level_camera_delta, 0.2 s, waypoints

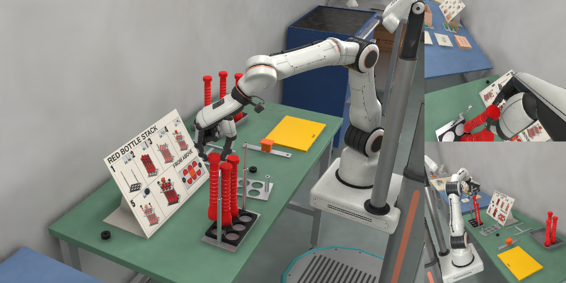R 3 750 1237, 0 100 1, -100 0 -4, 18, tips 22 38 177, 21 91 178, 9 64 89, -14 60 80, -31 59 72. Base. Camera 1052, 0 49 87, 100 0 0

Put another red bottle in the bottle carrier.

R512518489499500500485t502523494i504479494m500499500r500500500l501500500
